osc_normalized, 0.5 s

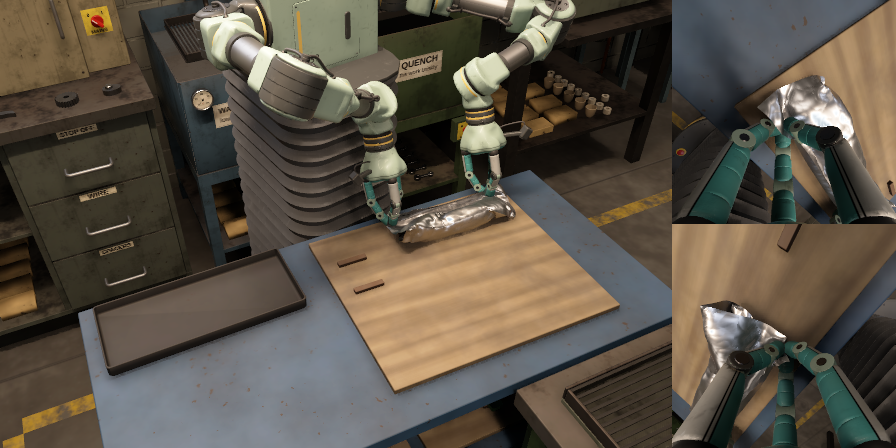R 407 -53 38, 37 -7 -93, -91 17 -37, 0, tips 0 -8 149, 6 5 150, -3 5 146. L 455 176 38, 37 -7 -93, 91 -18 38, 0, tips 0 8 148, 4 -5 148, -5 -4 149. Camera 1253 -711 921, -65 40 -64, 55 83 -4

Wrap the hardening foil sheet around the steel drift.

[-0.004, 0.000, -0.001, 0.000, 0.000, 0.000, 0.91, 0.000, -0.225, 0.117, 0.261, 0.148, 0.201, -0.236, 0.140, 0.186, -0.002, 0.001, -0.003, 0.000, 0.000, 0.000, 0.91, 0.000, 0.216, 0.122, 0.250, -0.140, 0.193, -0.249, -0.143, 0.194]
